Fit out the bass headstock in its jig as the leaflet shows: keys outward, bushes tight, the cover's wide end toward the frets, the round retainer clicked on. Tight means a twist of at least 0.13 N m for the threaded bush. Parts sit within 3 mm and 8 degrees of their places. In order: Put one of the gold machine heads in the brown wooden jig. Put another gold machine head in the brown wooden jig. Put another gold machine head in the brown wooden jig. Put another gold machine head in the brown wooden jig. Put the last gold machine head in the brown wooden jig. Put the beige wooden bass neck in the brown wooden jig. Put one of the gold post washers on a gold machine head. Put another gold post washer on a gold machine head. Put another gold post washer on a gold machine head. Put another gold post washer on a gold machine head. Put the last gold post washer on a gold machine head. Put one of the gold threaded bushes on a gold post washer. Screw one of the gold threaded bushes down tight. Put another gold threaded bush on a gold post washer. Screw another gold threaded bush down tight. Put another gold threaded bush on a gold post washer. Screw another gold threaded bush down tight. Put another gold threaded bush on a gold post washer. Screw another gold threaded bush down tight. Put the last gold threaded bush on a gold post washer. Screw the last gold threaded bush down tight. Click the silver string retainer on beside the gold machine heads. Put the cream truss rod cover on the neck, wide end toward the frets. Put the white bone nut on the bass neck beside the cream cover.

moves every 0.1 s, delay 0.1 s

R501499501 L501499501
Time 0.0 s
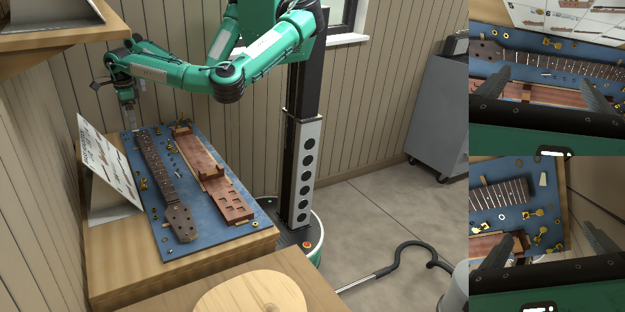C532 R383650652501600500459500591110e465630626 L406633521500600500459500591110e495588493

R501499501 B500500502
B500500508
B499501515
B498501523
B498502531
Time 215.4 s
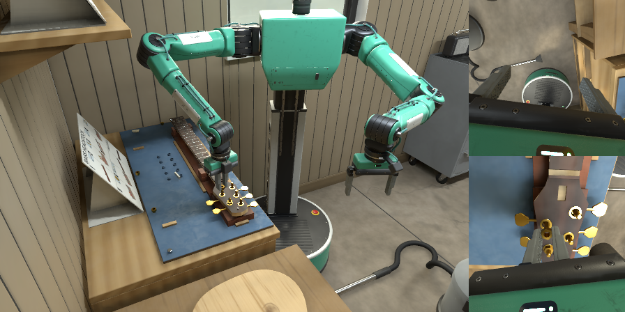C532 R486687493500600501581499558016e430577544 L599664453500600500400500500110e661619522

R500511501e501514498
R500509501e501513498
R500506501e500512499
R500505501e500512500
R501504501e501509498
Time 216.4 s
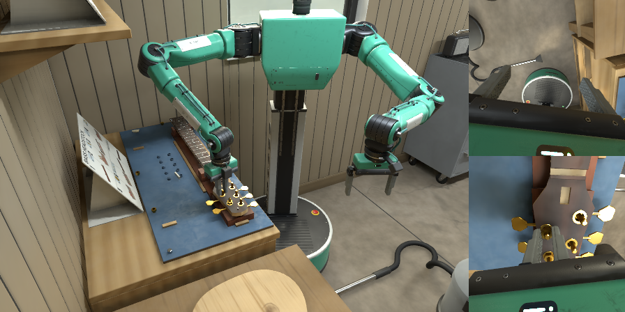C532 R486692493500600500581500559016e429585545 L599664453500600500400500500110e661619522

R501502501500550500500
R501501502500559500500e501505499
R501501502500559500500
R501501501500559500500e501505499
R501501501500559500500
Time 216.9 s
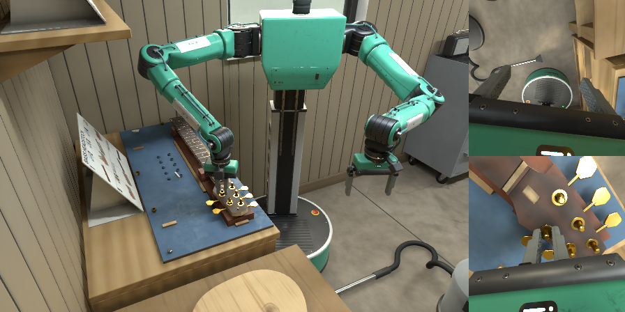C532 R486692493500600501598500482016e428587546 L599664453500600500400500500110e661619522

R501501501500559500500e501504499
R501501501500559500500
R501501501500559500500e501504499
R501501501499559500500
R501501501499559500500e501504499
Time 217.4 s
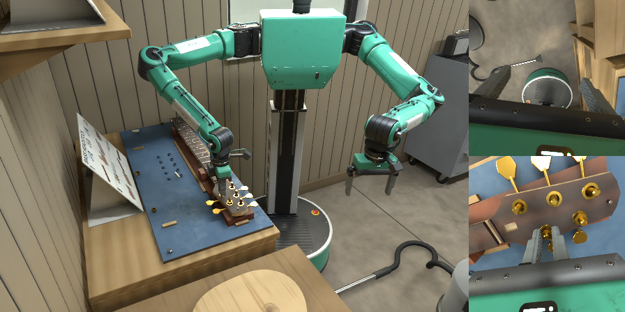C532 R486693493500600500516500401016e428589547 L599664453500600500400500500110e661619522

R501501501500559499500
R501501501500559499500e502505498
R501500501500559500500
R501498501500559500500
R501498501500558500500e501503499
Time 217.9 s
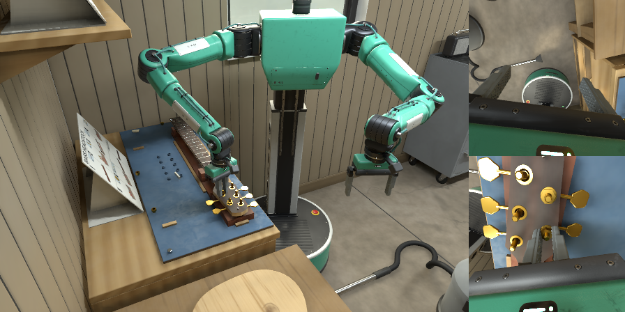C532 R486693493500600500418500442016e427591548 L599664453500600500400500500110e661619522

R501498501500559500500
R501498501500559500500e501503499
R501498501499559499500
R501498501499559500500e501503499
R501498501500559500500
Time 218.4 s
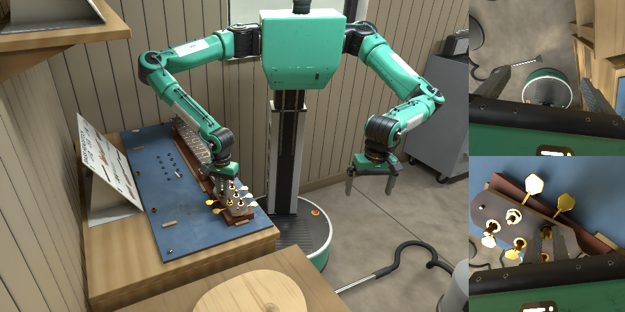C532 R486693493500600500412500548016e426593549 L599664453500600500400500500110e661619522

R501498501500559500500
R501498501499559500500e500506501
R500498501499559500500
R500498501500559499500e501503499
R501498501500555500500
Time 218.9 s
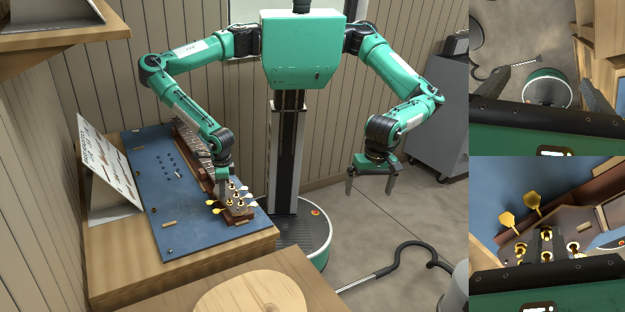C532 R486693493500600500504500600016e426596550 L599664453500600500400500500110e661619522

R501498501500534500500
R501498501499512500500
hold
hold
R501498501500499500515
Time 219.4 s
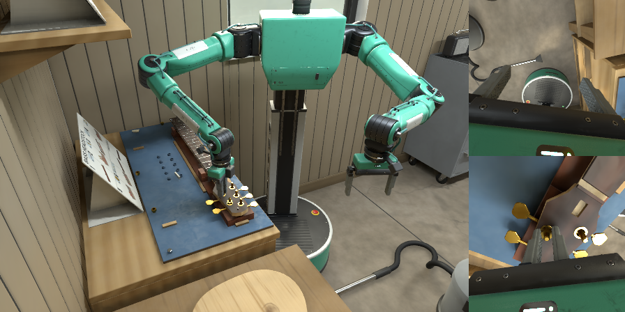C532 R486693493500600500545500589016e426597551 L599664453500600500400500500110e661619522

R500498501500499500510
hold
hold
R501500502500496500500
R501500502500476501500
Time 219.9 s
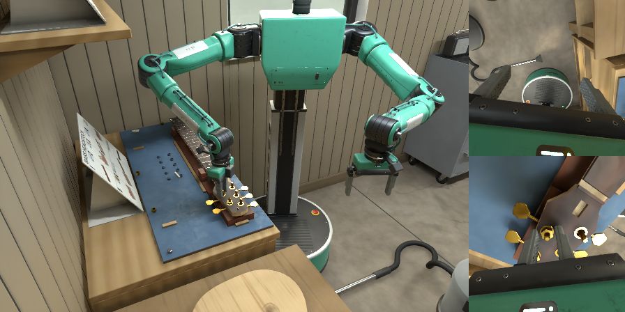C532 R486693493500600500544500590026e426596551 L599664453500600500400500500110e661619522

R501499501500455501500e503495495
R501498500500444500500
R501498500500442500500
R501499501500443500500e503495495
R501499501500443500500
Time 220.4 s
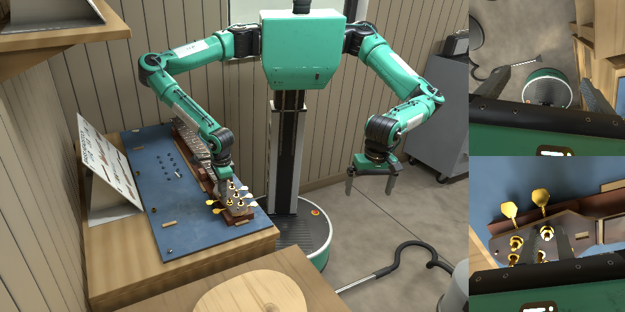C532 R486693493500600500467500594026e426595550 L599664453500600500400500500110e661619522

R501498501500442500500
R501499502500442501500e503497496
R501499501500443501500
R501499501500442500500e503497496
R500499501500442500500
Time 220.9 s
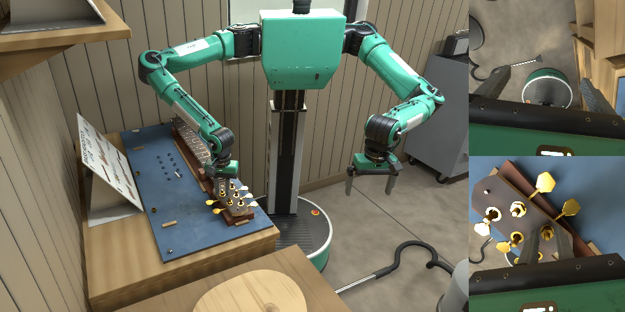C532 R486693493500600500400500503026e427592549 L599664453500600500400500500110e661619522

R500498500500443500500e503497496
R501499501500443501500
R501499501500443501500e504495494
R501499502500442500500
R501498501500442500500e503496496
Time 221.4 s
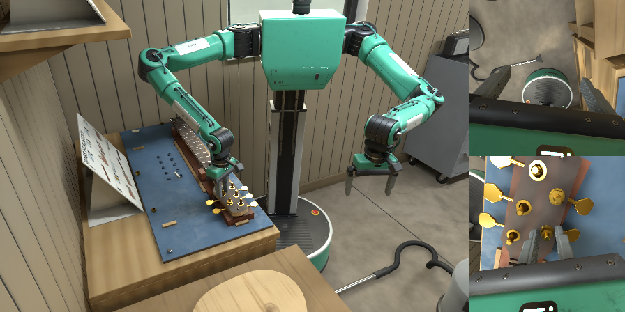C532 R486693493500600500451500413026e427590548 L599664453500600500400500500110e661619522

R501499501500443500500
R501499501500442500500
R501499501500443500500e503497496
R500499501499443500500
R501499501499442500500e503496496
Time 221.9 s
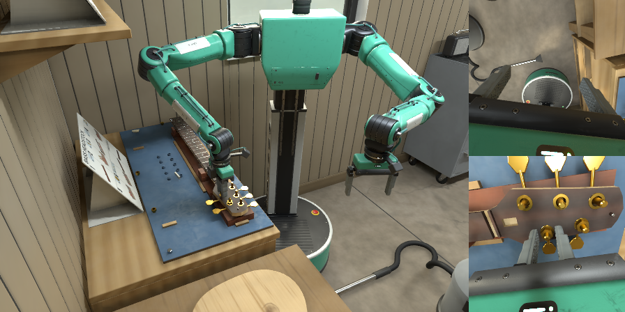C532 R486693493501600501554500416026e428589547 L599664453500600500400500500110e661619522

R501499502500443500500
R501498501500443501500
R500499501500447501500e504498495
R501499501500466500500
R501498501499488500474
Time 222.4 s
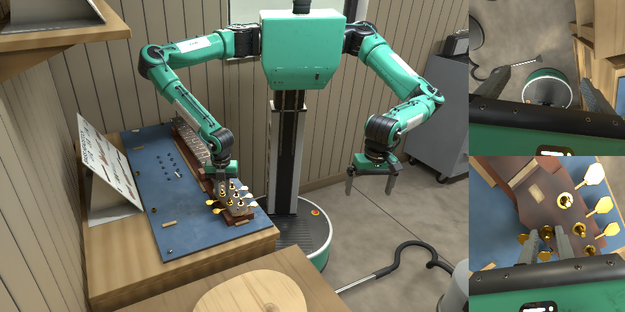C532 R486693493500600501600500502026e429587546 L599664453500600500400500500110e661619522

hold
hold
hold
R501499501500504500500
R501499501500524500500
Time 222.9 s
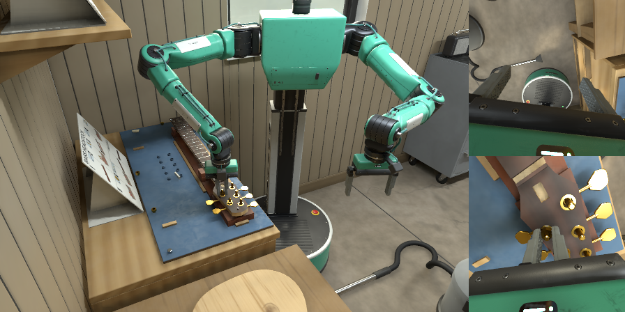C532 R486693493500600500600500506016e429587546 L599664453500600500400500500110e661619522

R501499501500546500500e501504499
R501499501500556500500
R501499501500557500500e501504499
R501499501500558500500e501503499
R501499501500558500500
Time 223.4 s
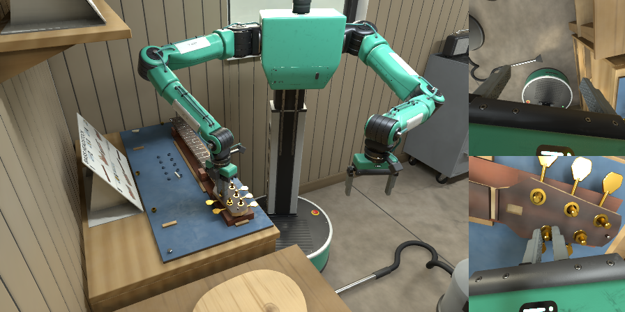C532 R486693493500600500567500426016e428588547 L599664453500600500400500500110e661619522

R501499501500557500500e500503500
R501499501500557500500
R501499501500558500500e500503500
R501499501500558500500
R501499501500558500500e501504499
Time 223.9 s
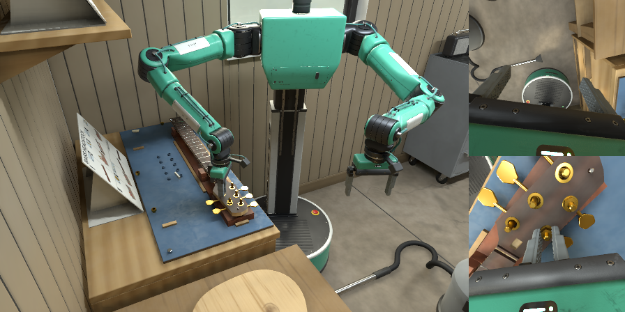C532 R486693493500600500465500406016e427590548 L599664453500600500400500500110e661619523

R501499501500557499500
R501499501499557499500e501503499
R501499501500557500500
R501499501500557500500
R501499501500557500500e501504499
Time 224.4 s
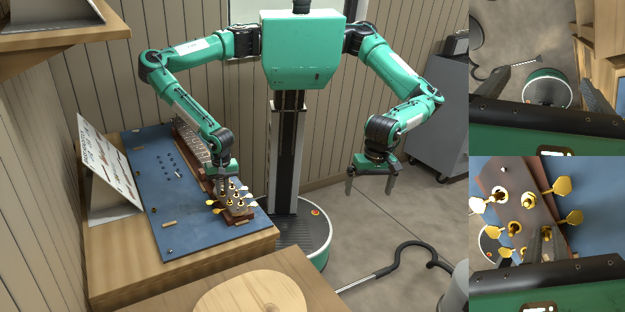C532 R486693493500600500401500488016e427592548 L599664453500600500400500500110e661619522

R501499501500558500500
R501499501500557500500
R501499501499558500500e500505501
R501499501499558500500
R501499501500557499500e501503499
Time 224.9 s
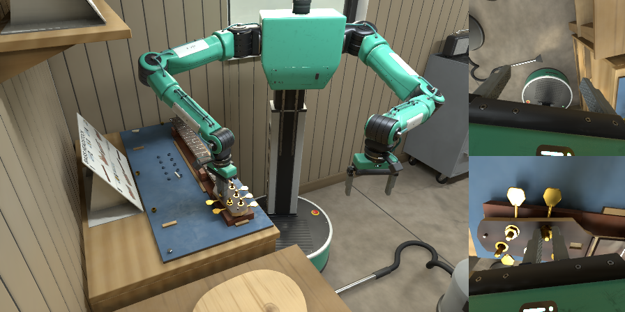C532 R486693493499600500435499576016e426594549 L599664453500600500400500500110e661619522

R501499501500558499500
R501499501500558500500
R501499501499553500500e501505500
R501499501499533500500
R501499501500512500500
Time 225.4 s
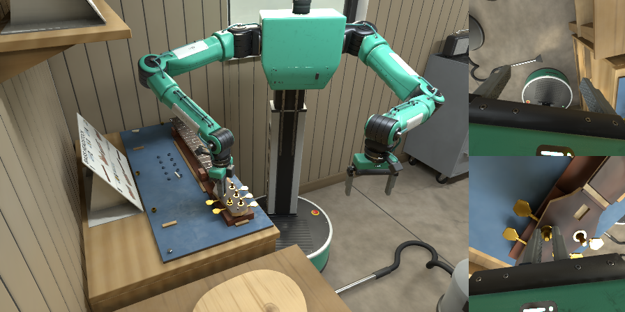C532 R486693493500600500541500591016e426596550 L599664453500600500400500500110e661619522

hold
hold
R501499501500499500515
R501499501500499500510
hold
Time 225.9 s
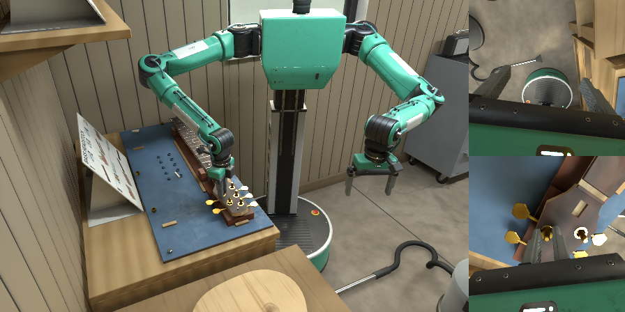C532 R486693493500600501544499590028e426596550 L599664453500600500400500500110e661619522

hold
R501499501499496500500
R501499501499476500500
R500499502500455501500e503496495
R500499501500445501500
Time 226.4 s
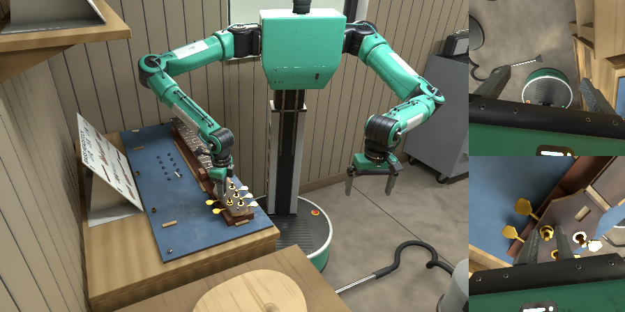C532 R486694493500600500520500598026e426597551 L599664453500600500400500500110e661619522

R501498500500443500500
R501498501500443500500e503497496
R501499501500442500500
R501499501500443500500e504494494
R500499501500443501500
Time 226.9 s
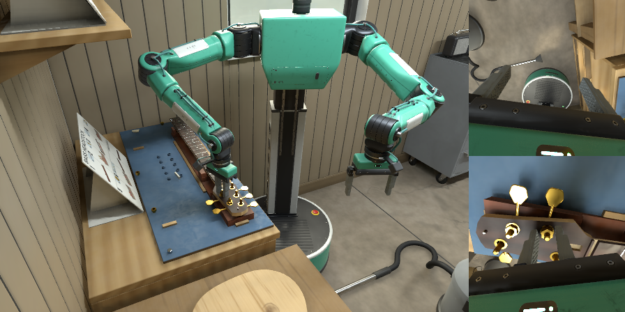C532 R486693493500600500430500572026e426594550 L599664453500600500400500500110e661619522

R501498500500443501500
R501499502500442500500e503497496
R501499502500443500500
R500498501500442501500
R500499501500442501500e503498496
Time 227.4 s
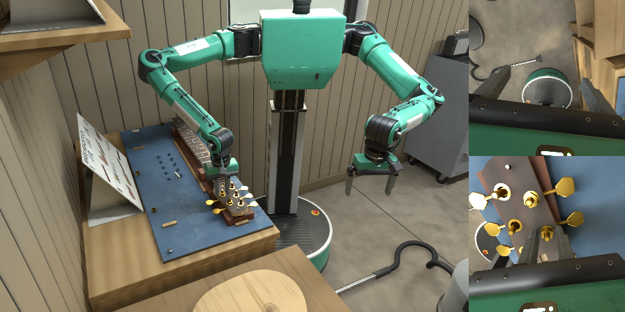C532 R486693493500600499408500461026e427591548 L599664453500600500400500500110e661619522

R501499501500443500500
R501499501500442500500e503497496
R501499501500442500500
R501498501500442500500e504497495
R501498501500443501500
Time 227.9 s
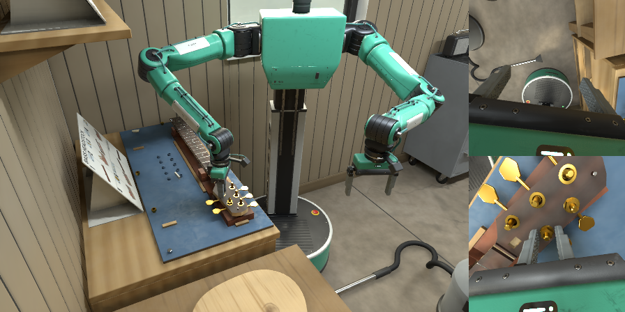C532 R486693493501600500481500402026e427590548 L599664453500600500400500500110e661618523

R501498501499442501500e504497495
R501499501500442500500
R501499501500443500500e503498496
R501499501500443500500
R501498501500442500500e503497496
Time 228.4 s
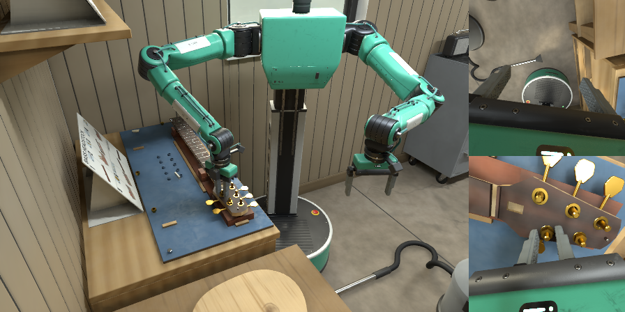C532 R486694493500600500584500446026e428588547 L599664453500600500400500500110e661618523

R500498501500446500500
R500499502500467500500
R501499501500488500474
R501499501
hold
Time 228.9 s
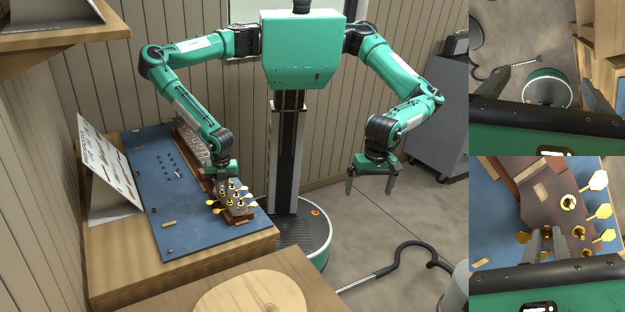C532 R486693493500600501600500507017e429587546 L599664453500600500400500500110e661619522

hold
R501499501499505500500e503497496
R501499501499525500500
R501499501500546500500
R501499501500555500500
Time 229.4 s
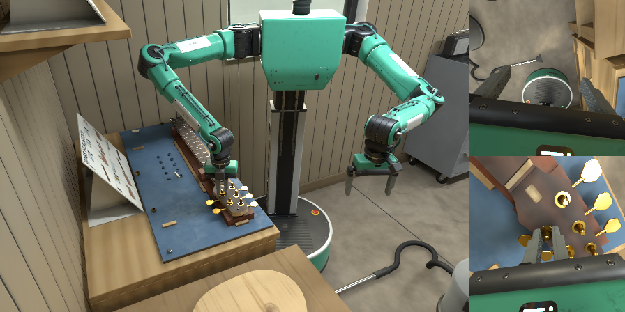C532 R486693493500600500598500481016e429587546 L599664453500600500400500500110e661619522

R501499501500557500500e501504499
R501499501500557500500
R501499501500558500500e501503499
R501499501500557500500
R501499501500558500500e500503500
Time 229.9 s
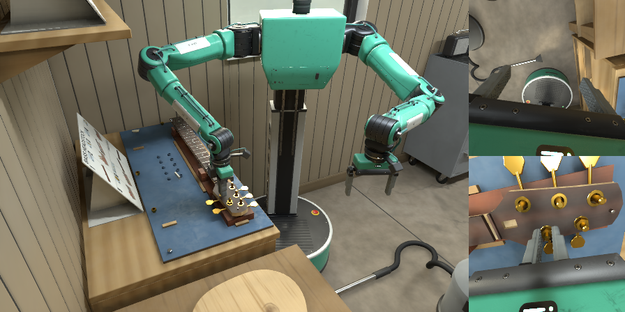C532 R486693493500600500539500408016e428589547 L599664453500600500400500500110e661619522

R501499501500558500500
R501499501500557500500e501504499
R501499501500557500500
R501499501500557499500e501503499
R500499501499557499500
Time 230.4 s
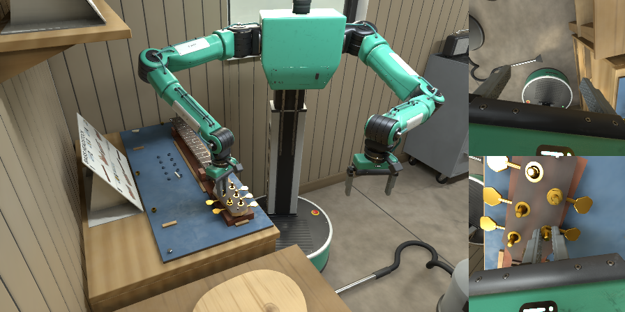C532 R486693493500600500429500430016e427591548 L599664453500600500400500500110e661619522

R501499501500558500500
R501499501500557500500e501504499
R501499501500558500500
R501499501500557500500
R501499501500557500500e501503499
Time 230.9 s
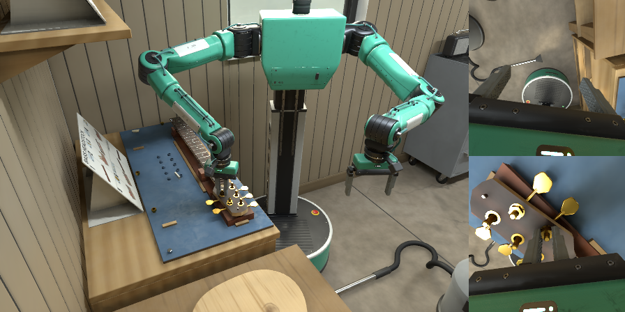C532 R486693493499600500402499521016e427593549 L599664453500600500400500500110e661619522

R501499501499558499500
R501499501499557500500
R501499501500557500500e501504499
R501499501500558499500
R501499501499557500500
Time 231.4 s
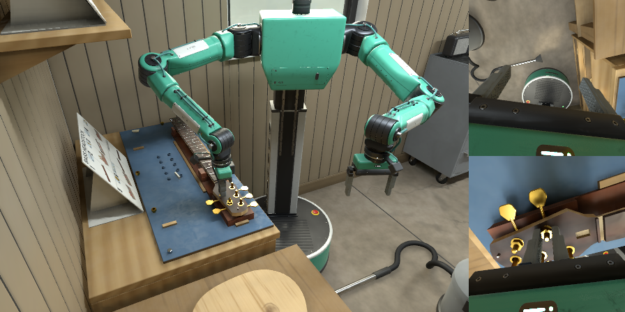C532 R486693493499600501483499599016e426595549 L599664453500600500400500500110e661619522

R501499501499554500500e501505500
R501499501500534500500
R501499501500511500500
hold
hold
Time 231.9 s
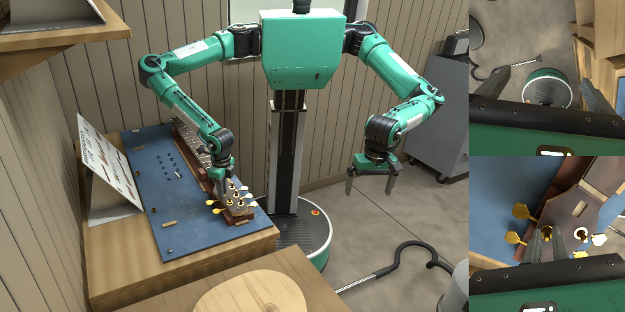C532 R486693493500600501544499590016e426596550 L599664453500600500400500500110e661619522

R501499501500500500515
R501499501500500500510
hold
hold
R501499501499496500500
R501499501499476500500
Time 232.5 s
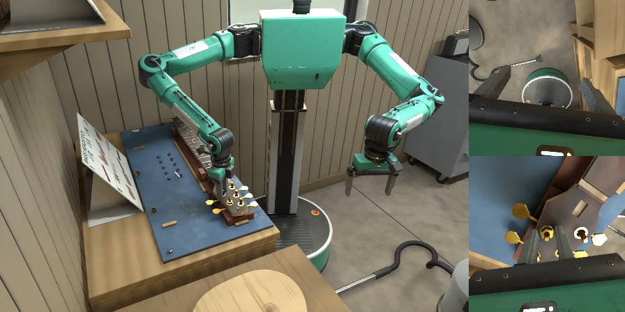C532 R486694493500600501544499590026e426596550 L599664453500600500400500500110e661619522

R500499501500454500500e503495495
R500499501500444501500
R501498500500442500500
R501499501500442500500e503498496
R501499501500442500500
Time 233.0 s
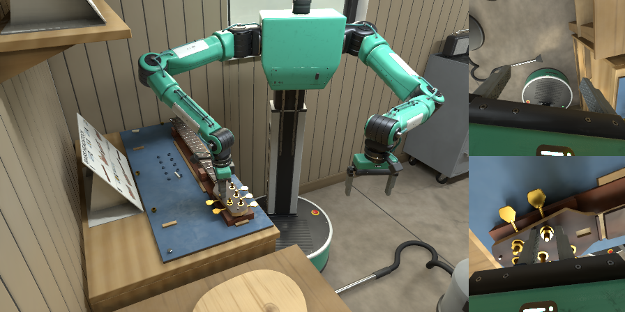C532 R486694493500600500467500595026e426595550 L599664453500600500400500500110e661619522

R501499502500443501500e503495495
R501499501500443501500
R501498500500443500500
R500498501500443500500e504496495
R500499501500443500500
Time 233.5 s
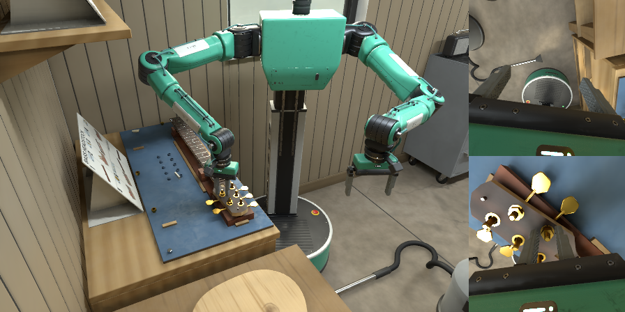C532 R486694493500600500401500515026e427593549 L599664453500600500400500500110e661619522

R501499501500442500500
R501499502500443501500e502497497
R501499501500443501500
R501499501500443500500e504497495
R501499501500442500500
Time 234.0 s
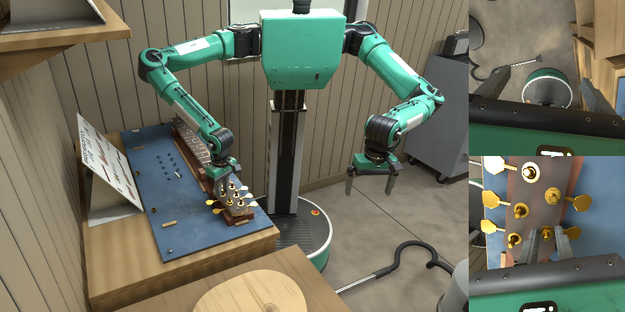C532 R486693493500600500433500426026e427591548 L599664453500600500400500500110e661619522

R501498501500443500500e503497496
R501499501500442500500
R501498501499443500500e502496497
R501499502499443500500
R501499501500442501500e504498495
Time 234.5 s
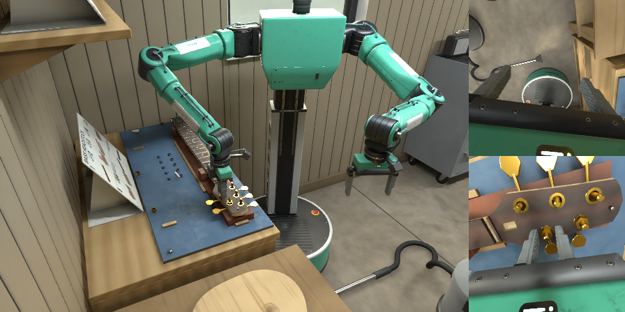C532 R486694493501600500544500410026e428589547 L599664453500600500400500500110e661619522

R500499501500443501500
R500499501500443500500e503496496
R500499502500447500500
R501498501500467500500
R501499501500488500474
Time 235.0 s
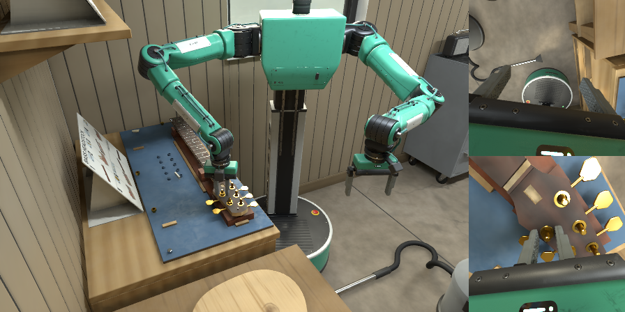C532 R486694493500600501600500496026e429587546 L599664453500600500400500500110e661619522

hold
hold
hold
R501498501500505500500
R501498501500524500500e502499497
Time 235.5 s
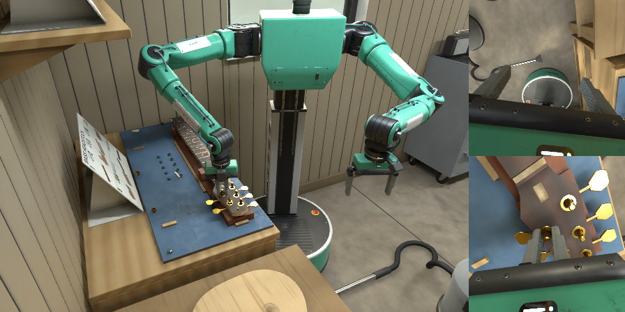C532 R486694493500600501600500507016e429587546 L599664453500600500400500500110e661619522

R501498501499545500500
R501498501500555500500
R501499501500557500500e501503499
R501499501500558500500
R501499501500556500500
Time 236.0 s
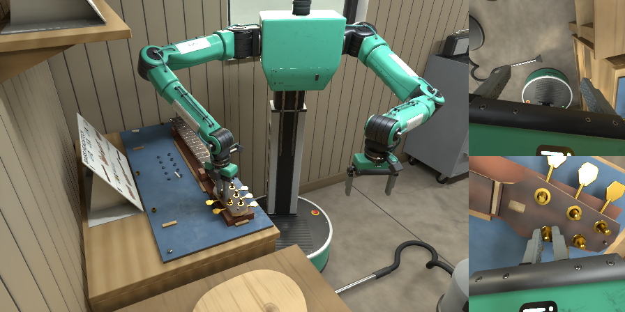C532 R486694493501600501582500442016e428588547 L599664453500600500400500500110e661619522

R500499501500556500500e501504499
R500499501500557500500
R500499501500557500500
R500499501500557500500e501504499
R500499501500557500500
